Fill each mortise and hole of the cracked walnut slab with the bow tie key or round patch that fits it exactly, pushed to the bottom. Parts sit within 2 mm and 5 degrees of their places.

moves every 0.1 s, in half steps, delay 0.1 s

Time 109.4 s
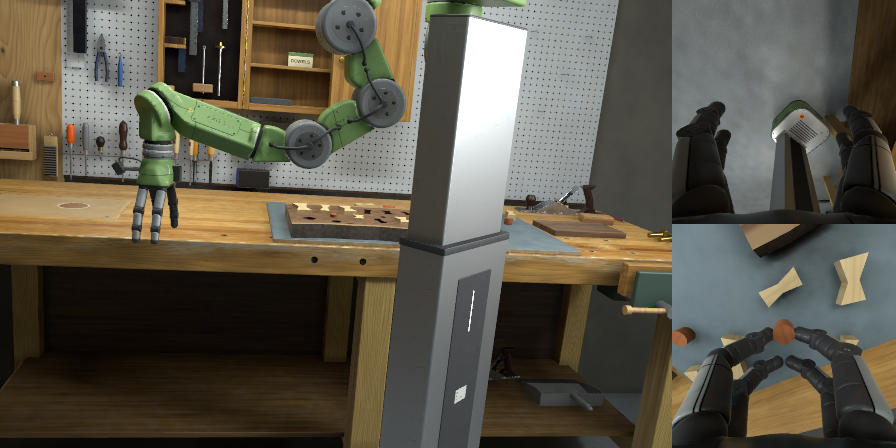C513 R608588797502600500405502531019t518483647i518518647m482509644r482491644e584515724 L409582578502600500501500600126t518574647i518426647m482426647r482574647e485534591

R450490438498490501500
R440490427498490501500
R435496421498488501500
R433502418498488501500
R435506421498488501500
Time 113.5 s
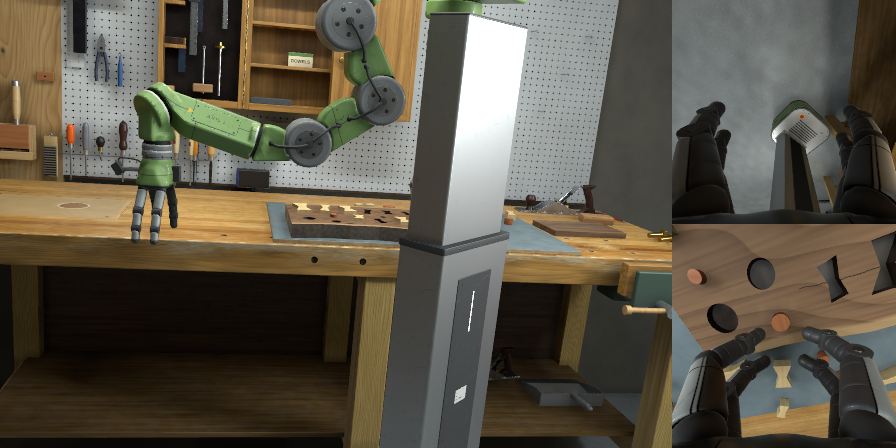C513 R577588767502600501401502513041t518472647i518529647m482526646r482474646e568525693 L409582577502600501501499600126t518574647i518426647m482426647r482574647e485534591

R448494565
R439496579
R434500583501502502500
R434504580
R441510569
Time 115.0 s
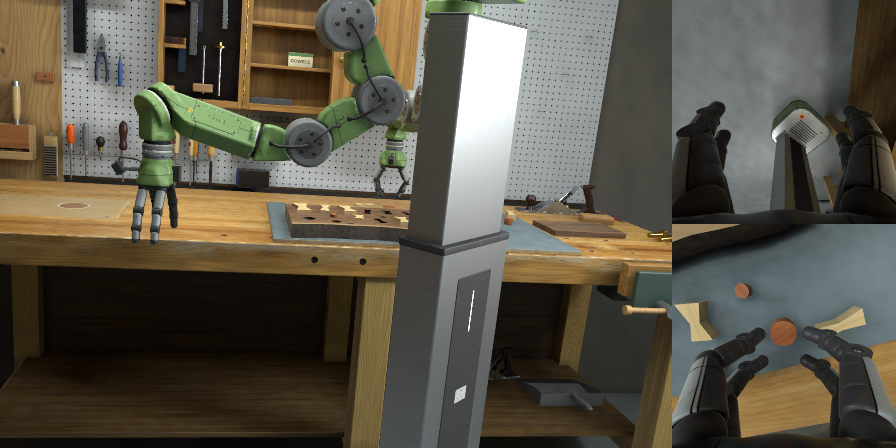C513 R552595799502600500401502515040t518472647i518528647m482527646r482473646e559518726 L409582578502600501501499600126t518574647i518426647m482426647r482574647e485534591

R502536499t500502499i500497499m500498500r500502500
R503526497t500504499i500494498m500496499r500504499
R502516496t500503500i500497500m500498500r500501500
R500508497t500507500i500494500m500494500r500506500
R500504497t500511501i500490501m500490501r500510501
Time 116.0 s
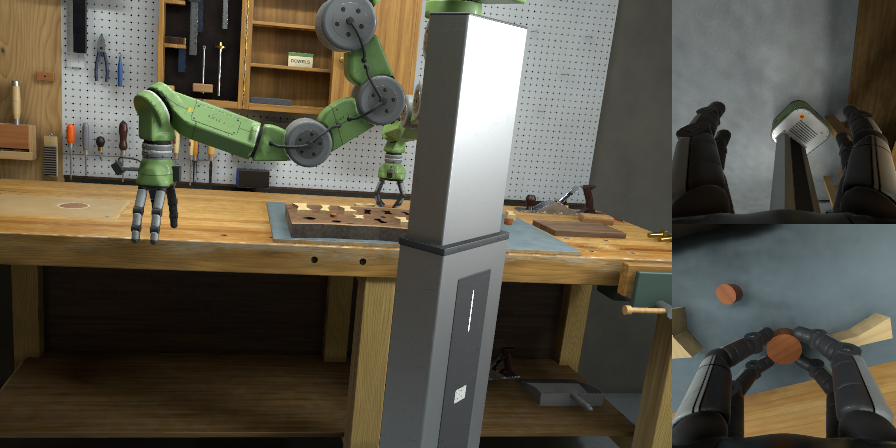C513 R552603799502600501401501515021t519481646i518518647m482520647r482481647e559520727 L409582578502600501501499600126t518574647i518426647m482426647r482574647e485534591

R502488499
R502468499i500488495m500487495
R499450498
R500442497t499508497
R500444497
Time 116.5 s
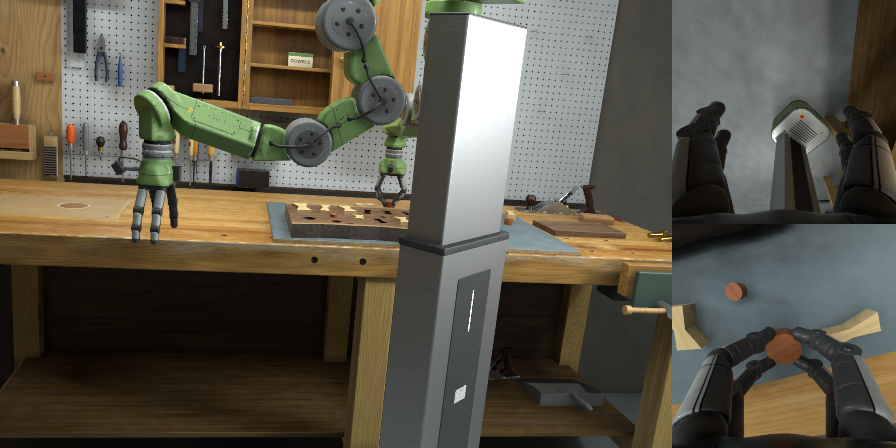C513 R551596799502600501401501515017t519484647i518516646m482518646r482483646e559517725 L409582578502600501501499600126t518574647i518426647m482426647r482574647e485534591

R500466497
hold
R502498499
hold
R505496496
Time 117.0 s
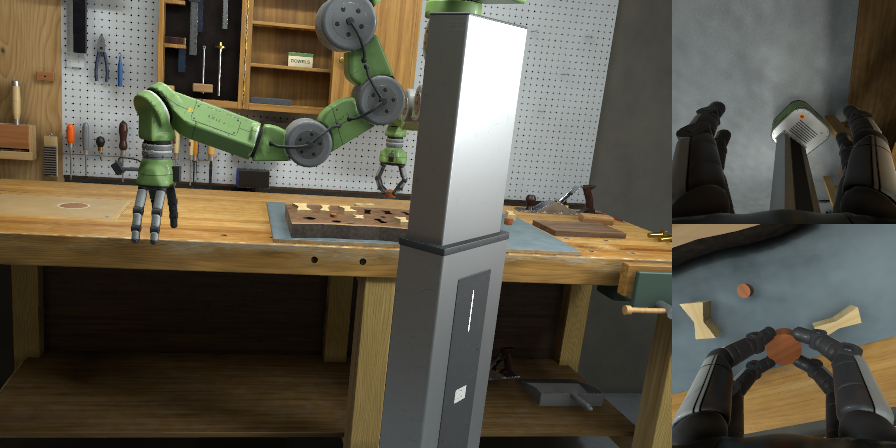C513 R551590799502600501401501515018t519484647i518517646m482518646r482482646e559515725 L409582578502600501501499600126t518574647i518426647m482426647r482574647e485534591

R515490484500502500500
R529486470
R549486453500504500500
R564490440500508500500e527526440
R574494429500508500500
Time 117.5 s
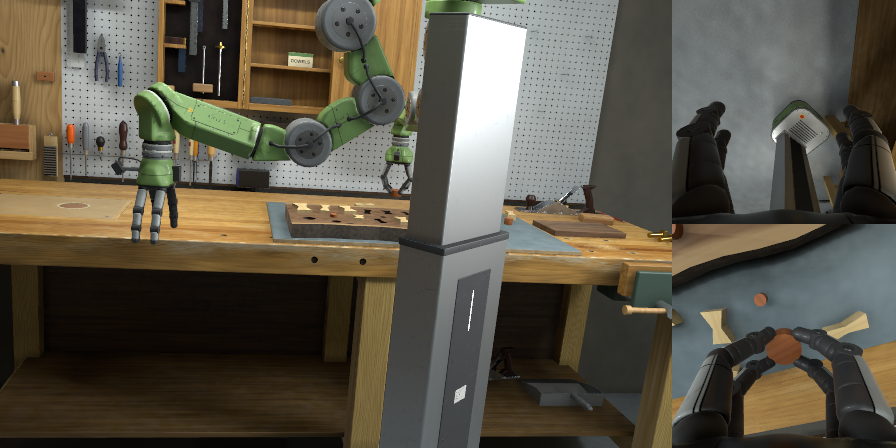C513 R557588794502600501401501517018t519484647i518517646m482518646r482482646e562517718 L409582578502600501501499600126t518574647i518426647m482426647r482574647e485534591

R580498424497508500500
R584500423497510500500
R584502423497510500500
R586504422499510498500
R584506423499508498500
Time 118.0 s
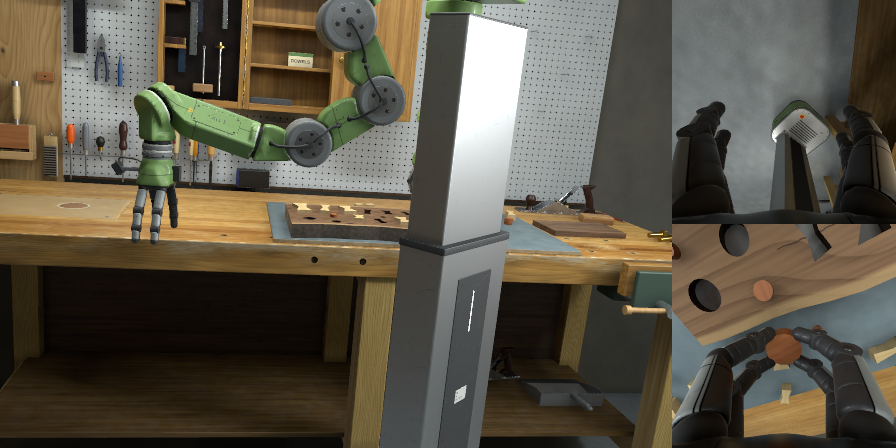C513 R581587771501600501403501526018t519484647i518517646m482518646r482482646e570524694 L409582578502600501501499600126t518574647i518426647m482426647r482574647e485534591

R575508431497508500500t499509496i501489496m501488496r501511496
R564510443497508500500
R544512459
R528512474499502498500
R514506488
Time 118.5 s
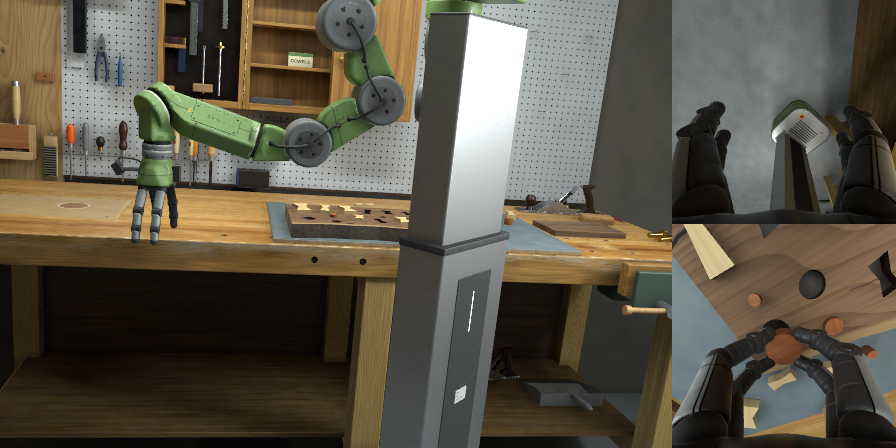C513 R597589756501600500405501532017t519484646i518517646m482518646r482482646e572526684 L409582577502600501501499600126t518574647i518426647m482426647r482574647e485534591

R505502496
hold
Ri501489496m501488496r501512496
R502500499i501489496m501488496r501512496
R502506499i501489496m501488496r501511496
R502514499i501489496m501488496r501511496
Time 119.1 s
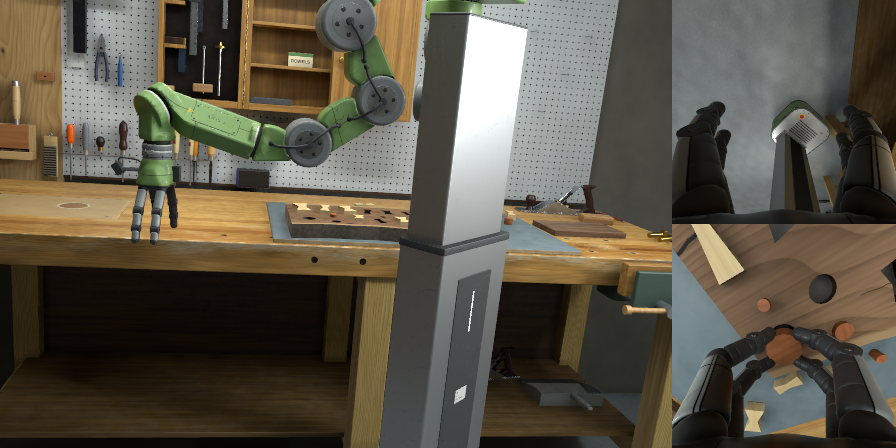C513 R598590755502600500405502532017t519484646i518517646m482518646r482482646e572526684 L409582578502600501501499600126t518574647i518426647m482426647r482574647e485534591

R500516500i501489496m501488496r501511496
R500514500i501489496m501488496r501512496
R500512500i502489496m502488496r502512496
R502510499i502489496m502488496r502512496
Ri502489497m502488496r502511496
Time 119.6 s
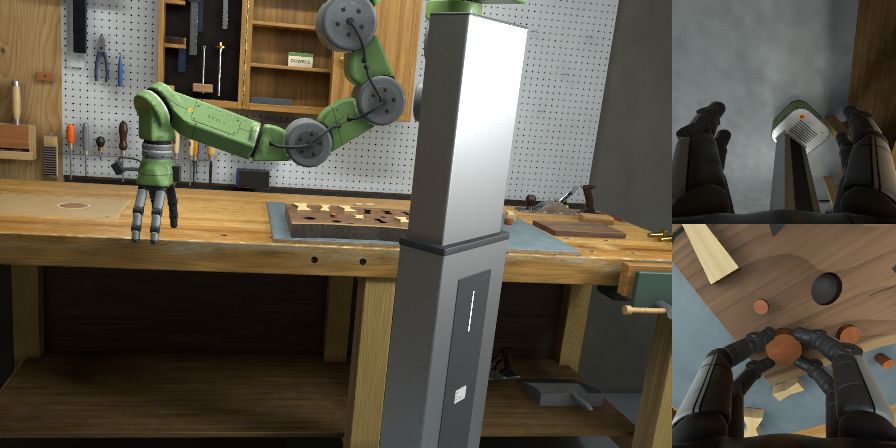C513 R598594756502600500405502532017t519484646i518517646m482518646r482482646e572527685 L409582578502600501501499600126t518574647i518426647m482426647r482574647e485534591

Ri502489497m502488496r502511496
Ri502489496m502488496r502512496
Ri502488496m502488496r502511496
R500500497t499506498i501491497m501491497r501509497
R500502497t500502499i500497499m500497499r500503499
R502504499t500499500i500501500m500501500r500499500
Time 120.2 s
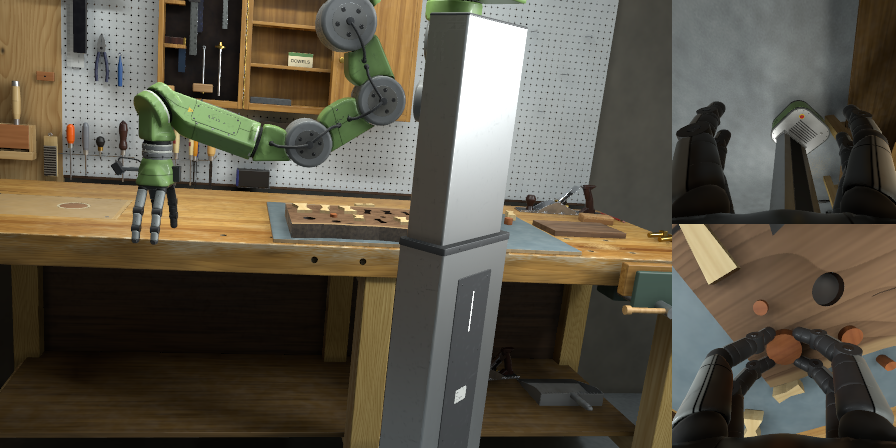C513 R598595755502600500405502532018t519483646i518518646m482518646r482482646e572528684 L409582578502600501501499600126t518574647i518426647m482426647r482574647e485534591

Rt500499500i500501500m500501500r500499500
Rt500498500i500502500m500502500r500498500
Rt500498500i500502500m500502500r500498500
Rt499494500i500506500m500506500r500495500
Rt499491500i500509500m500509500r500492500
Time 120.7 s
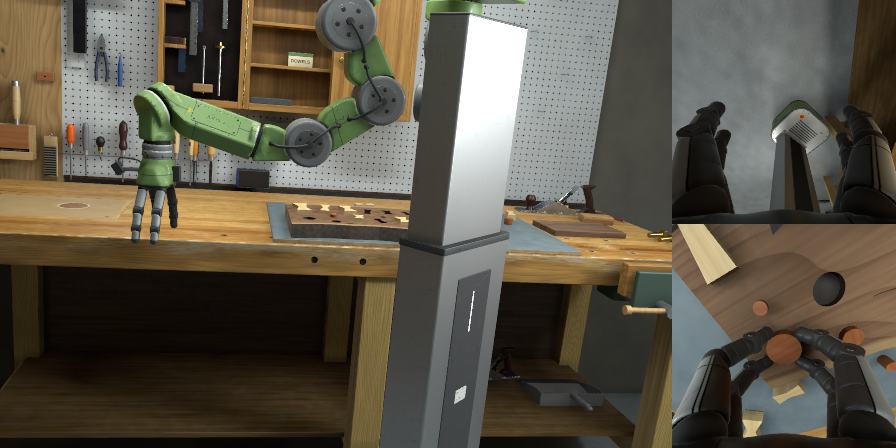C513 R598595755502600500405502532024t520480646i518520646m482521646r482478646e572528685 L409582578502600501501499600126t518574647i518426647m482426647r482574647e485534591

Rt499493500i500510500m500510500r500494500
Ri500508500m500508500r500497500
R499496498i500506500m500506500
R499490498i500503501
R502480499i500499500m500498500
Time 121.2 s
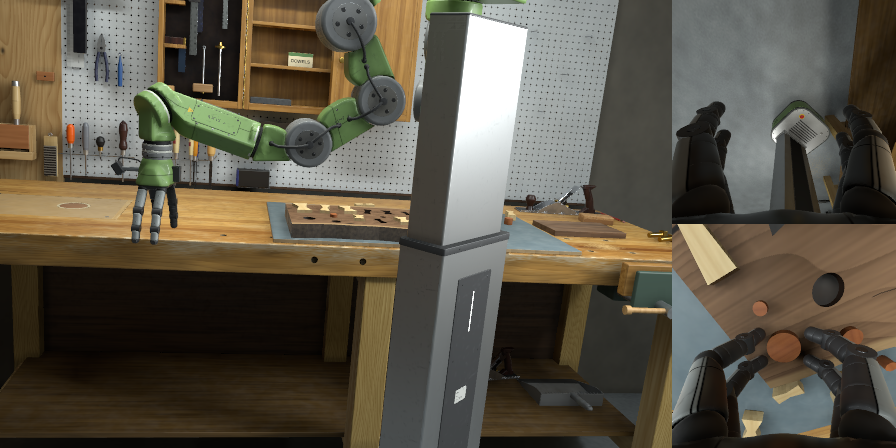C513 R597594755502600500405502532043t518472646i518532646m482532646r482472646e572527684 L409582578502600501501499600126t518574647i518426647m482426647r482574647e485534591

R502474499i500496500m500496500
R497472500t500498500i500499500m500498500r500498500
R486476502e496496498
R464480504t500498500i500501500
R440484507
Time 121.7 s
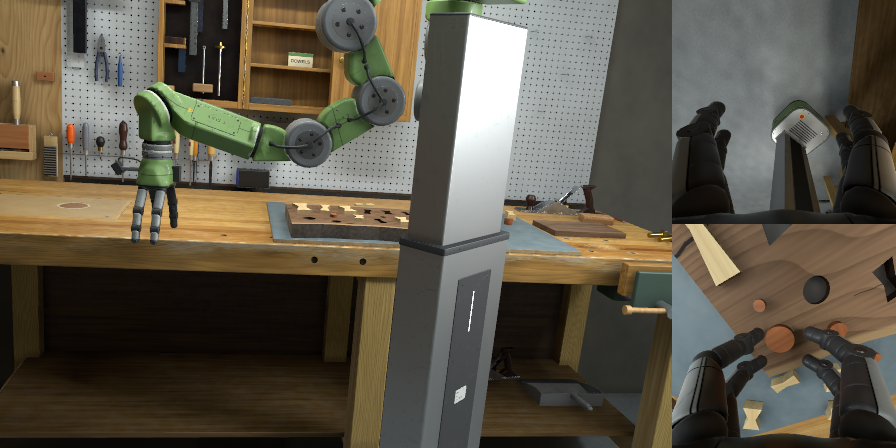C513 R594588756502600500405502532044t518470646i518530646m482530646r482471646e571526684 L409582578502600501501499600126t518574647i518426647m482426647r482574647e485535591

R414490510
R391496514
R378498515
R374498513
R373500514
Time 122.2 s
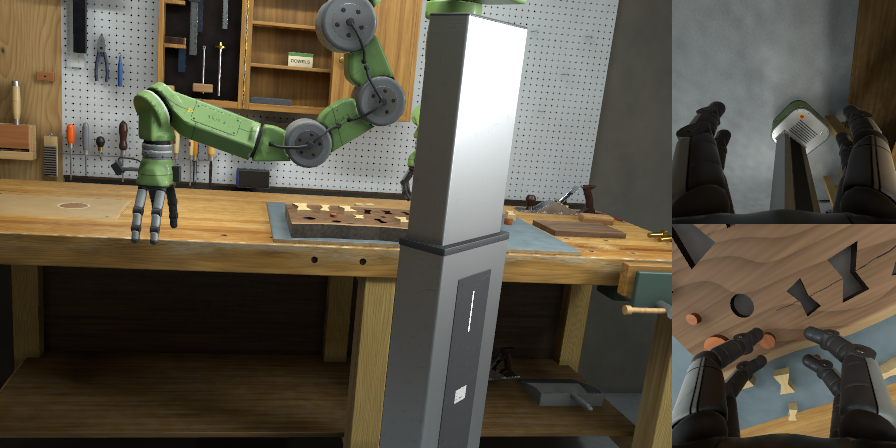C513 R564587760503600500405503532044t518470646i518530646m482530646r482470646e565524685 L409582578502600501501499600126t518574647i518426647m482426647r482574647e485535591

R374498516
R375498517
R375500517
R375500517
R374498516
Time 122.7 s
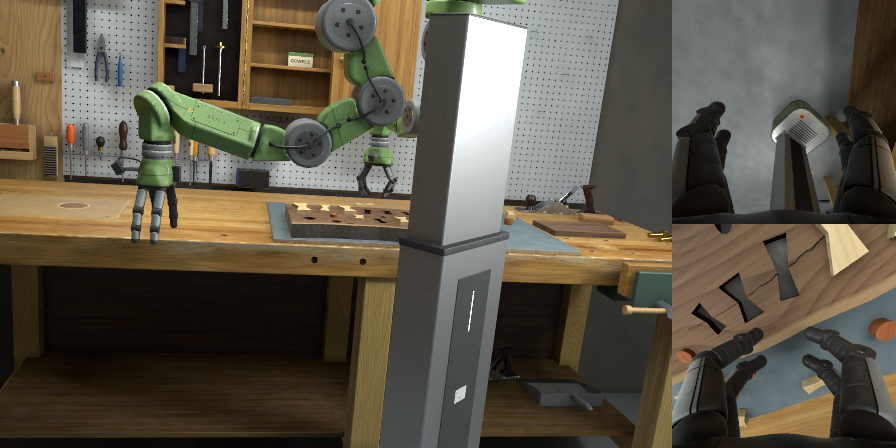C513 R530587765503600499405503532044t518470646i518530646m482530646r482470646e555521695 L409582578502600501501499600126t518574647i518426647m482426647r482574647e485535591

R374496516
R374496516
R375498514
R377502516503500503500
R384508515
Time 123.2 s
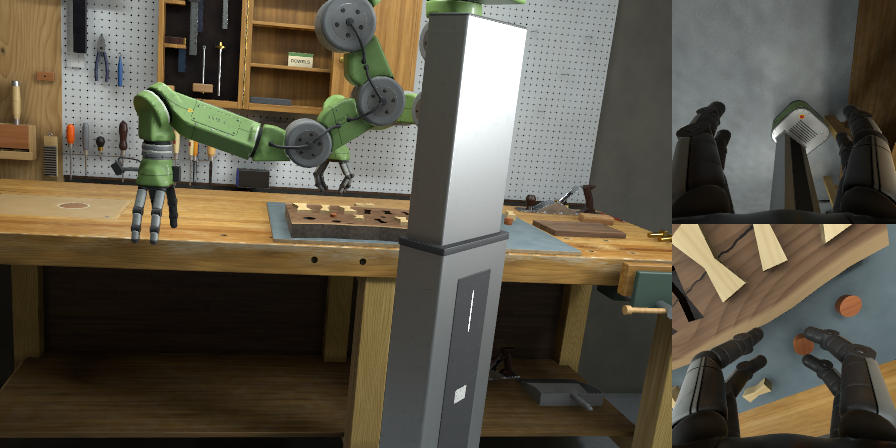C513 R498587769503600499405503532044t518470646i518530646m482530646r482470646e541517706 L409582578502600501501499600126t518574647i518426647m482426647r482574647e485535591

R398514513
R424516510
R451516508
R475512505
R494504502
